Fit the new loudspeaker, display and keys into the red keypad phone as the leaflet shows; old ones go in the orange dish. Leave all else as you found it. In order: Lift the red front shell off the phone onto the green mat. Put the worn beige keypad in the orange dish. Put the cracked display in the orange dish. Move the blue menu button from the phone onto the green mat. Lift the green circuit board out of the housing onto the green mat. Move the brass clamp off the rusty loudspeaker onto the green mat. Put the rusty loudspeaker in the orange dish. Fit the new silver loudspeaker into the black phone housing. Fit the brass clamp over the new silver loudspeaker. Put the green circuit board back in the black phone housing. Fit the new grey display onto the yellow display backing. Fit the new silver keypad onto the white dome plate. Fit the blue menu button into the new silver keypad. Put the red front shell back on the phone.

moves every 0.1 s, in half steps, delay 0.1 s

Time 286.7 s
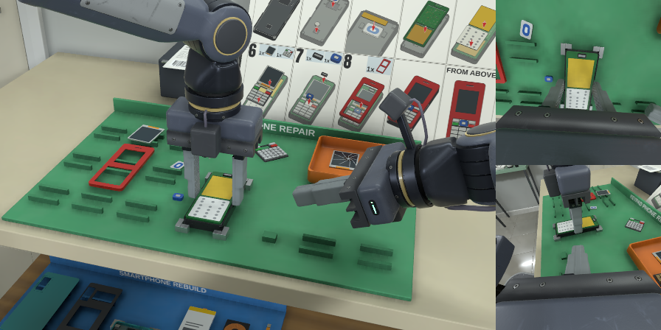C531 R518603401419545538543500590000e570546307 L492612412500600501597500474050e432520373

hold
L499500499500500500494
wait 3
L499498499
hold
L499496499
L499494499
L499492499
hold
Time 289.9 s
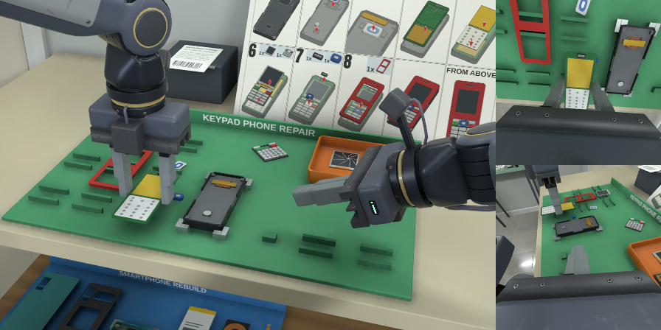C531 R518603401419545538543500590000e570546307 L469609408500600500597500474047e418515360

L490508496
L493508496
L496506496
hold
hold
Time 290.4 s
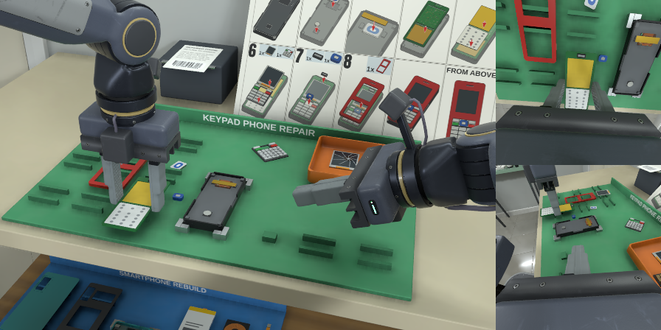C531 R518603401419545538543500590000e570546307 L467612407500600500597500474047e417515359

hold
L499500499
L499502499
L499504499
L499504499
hold
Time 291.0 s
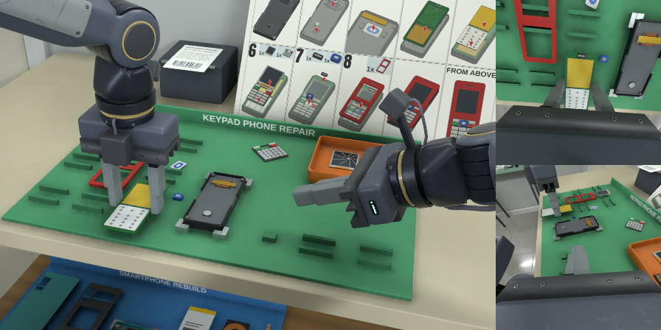C531 R518603401419545538543500590000e570546307 L467613407500600500597500474047e417515359

L500502497
L499504499
L499504499501500501500
hold
hold
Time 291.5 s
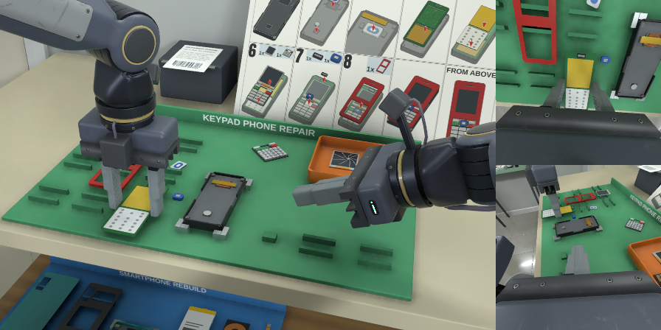C531 R518603401419545538543500590000e570546307 L466614407500600501597501474047e418515360

hold
hold
hold
L499498499500500500515
L499498499500500500509
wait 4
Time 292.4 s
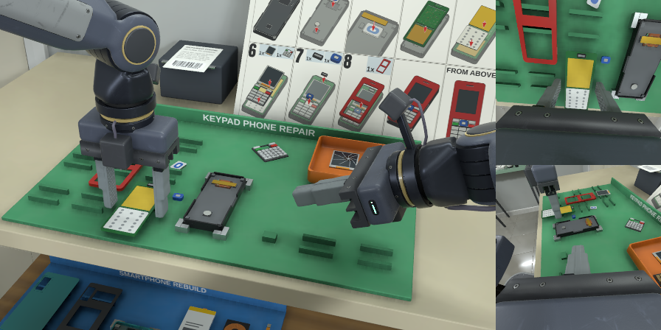C531 R518603401419545538543500590000e570546307 L466614407500600501597501474056e418515360

L500496497
L500492497
L500486497
L500480497
L500482497
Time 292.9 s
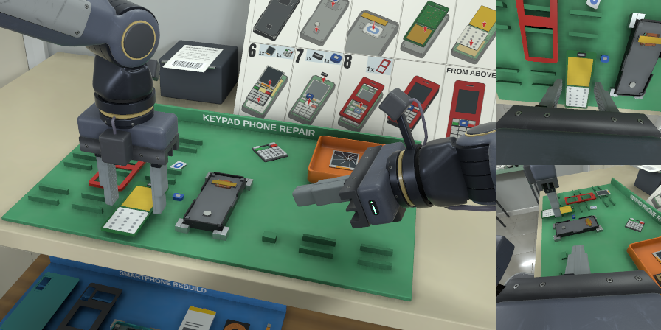C531 R518603401419545538543500590000e570546307 L466612407500600501597501474056e417515359

hold
hold
L500498500
hold
L500498500501504499494
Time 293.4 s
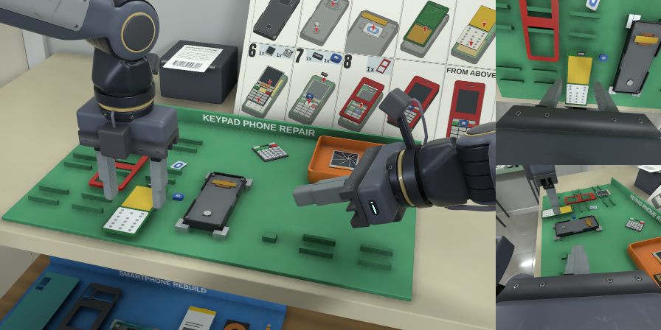C531 R518603401419545538543500590000e570546307 L466610407500600501597501474056e417515358

L501496499500508500500
L501492499500514500500
L503490500500518500500
L503490500500520500494
L504490501500522500500
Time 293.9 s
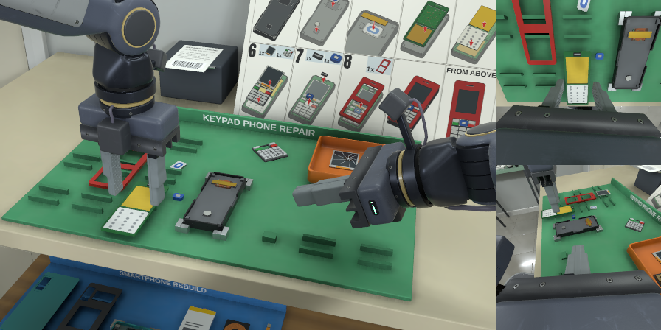C531 R518603401419545538543500590000e570546307 L467609408500600501593500464045e417515358

L509490502500526500494
L512488505500528500500
L516490506500530500494
L517490508500532500500
L522490509500534500494
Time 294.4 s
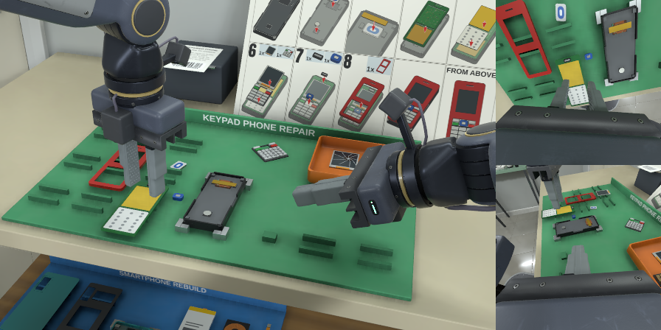C531 R518603401419545538543500590000e570546307 L470606409500600501581500442032e418515359

L526492510500534500500
L529494513500536500496
L531496514500536500500
L532494515500536500500
L532494515500536500500
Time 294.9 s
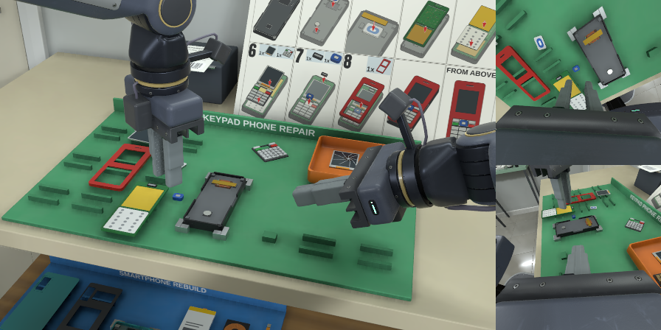C531 R518603401419545538543500590000e570546307 L477605413500600500558500419022e421516365

L529496515500538500500
L529498515501538499500
L531500514501538499500
L531502514501536501500
L529504513501534501500
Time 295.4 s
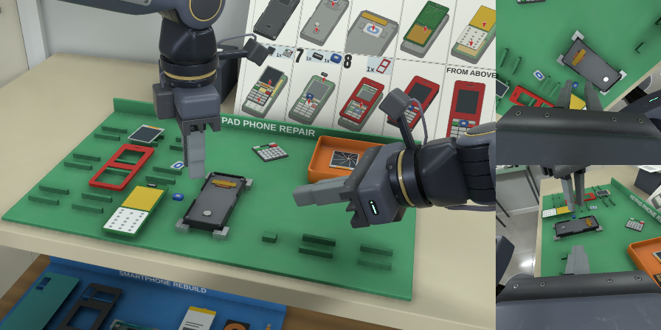C531 R518603401419545538543500590000e570546307 L485605417500600500528500404022e426519371

L526504510500534500500
L522504506500532500500
L519506506500530500500
L517508505501528499500
L514508505501528499500
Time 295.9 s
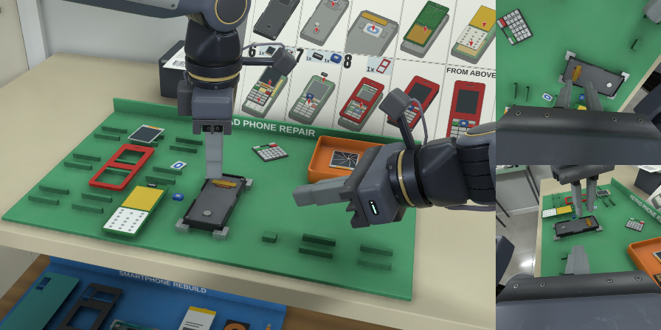C531 R518603401419545538543500590000e570546307 L492606420500600500498500400022e431522377

L511508502500524500500
L510506501500522500500
L506504500500520500500
L503504497500516500500
L503504497500510500500
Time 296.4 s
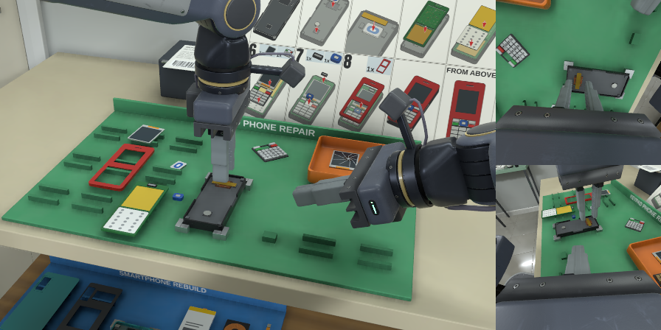C531 R518603401419545538543500590000e570546307 L494608421500600500478500403022e432524380

hold
hold
hold
L497502497500500500494
L496508499
L496510499
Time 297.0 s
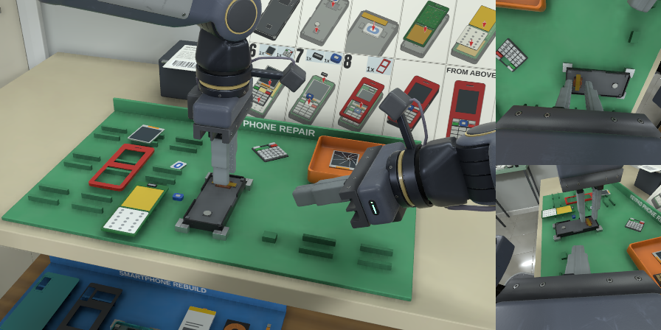C531 R518603401419545538543500590000e570546307 L495609421500600500475500403022e433524380

L497508497500502500504
L499504499501500499507
L499500499501500499500
hold
L500498497
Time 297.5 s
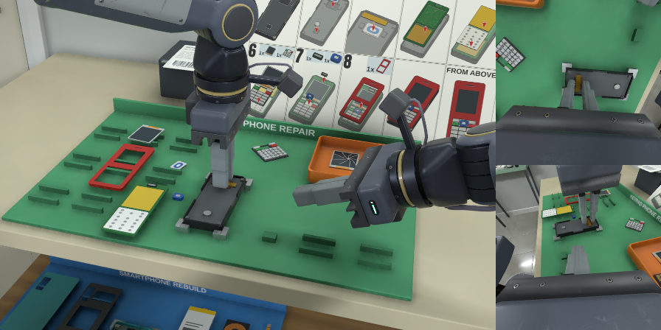C531 R518603401419545538543500590000e570546307 L494611421501600500474500403013e432524380

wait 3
L501502499
L501504499
L501504499499500501500
hold
L501502499
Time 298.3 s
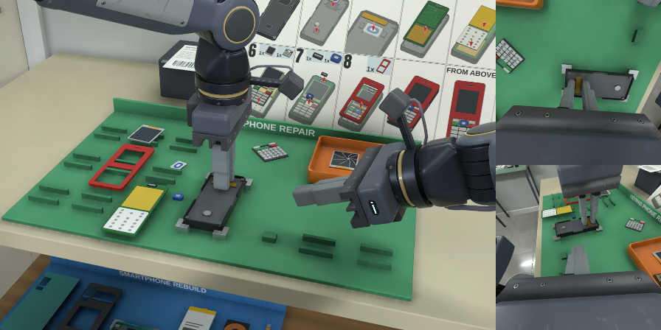C531 R518603401419545538543500590000e570546307 L495612421500600500474500403013e433525381

L501502499
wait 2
L501502499500500500496
hold
L500502500
L500502500500500500497
hold
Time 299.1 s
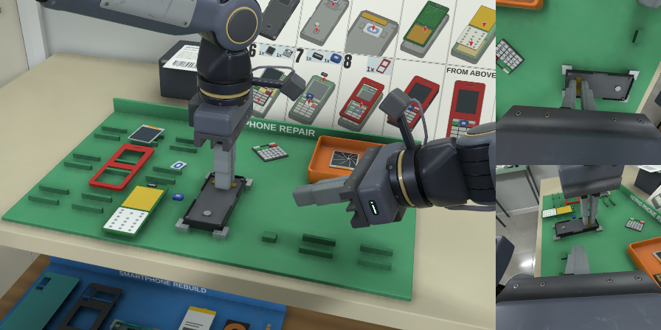C531 R518603401419545538543500590000e570546307 L495612421500600500474500403008e433525381

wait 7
L499500499
hold
L499498499
L500496497
hold
L501494499
L500494500
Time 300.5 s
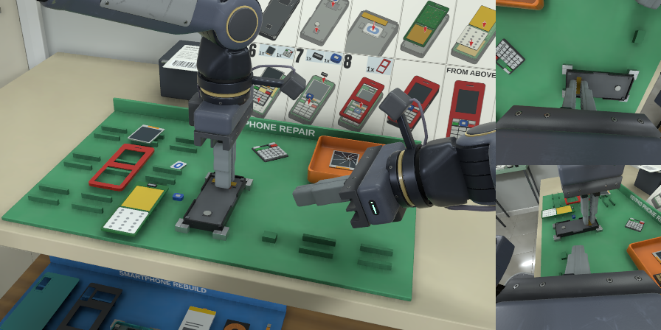C531 R518603401419545538543500590000e570546307 L495612421500600500474499403007e433525381

hold
hold
hold
L497494497
L494490497
L484488499
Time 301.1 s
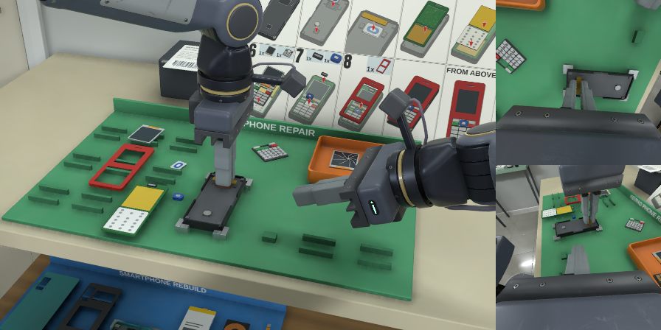C531 R518603401419545538543500590000e570546307 L495611421500600500474499403007e433525381

L477490501
L469490505
L463492505
L463496505
L468502503500498500500
